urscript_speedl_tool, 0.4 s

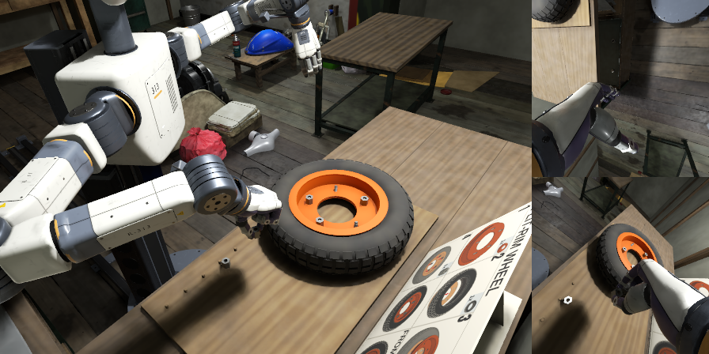R -59 553 533, -1 100 0, 63 1 77, 4, tips 15 33 124, 16 60 125, 7 45 63, -10 43 56, -22 42 51. L 96 474 1242, 14 68 72, -17 -70 70, 96, tips 15 12 123, 21 -105 124, 4 -106 125, -13 -107 121, -28 -104 103. Base. Camera 700, -4 62 79, 100 7 0

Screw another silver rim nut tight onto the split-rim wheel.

speedl(in_tool([-0.115, 0.201, -0.004, 0.00, 0.01, 0.67]), a=5) # right
rq_move(255) # right
set_thumb([0.000, 0.000, 0.000]) # right
set_index([0.000, 0.000, 0.000]) # right
set_middle([0.000, 0.000, 0.000]) # right
set_ring([0.000, 0.000, 0.000]) # right
set_little([0.000, 0.000, 0.000]) # right
speedl(in_tool([0.000, 0.000, 0.000, 0.00, 0.00, 0.00]), a=5) # left
rq_move(0) # left
set_thumb([0.000, 0.000, 0.000]) # left
set_index([0.000, 0.000, 0.000]) # left
set_middle([0.000, 0.000, 0.000]) # left
set_ring([0.000, 0.000, 0.000]) # left
set_little([0.000, 0.000, 0.000]) # left
set_base([0.000, 0.000, 0.000])
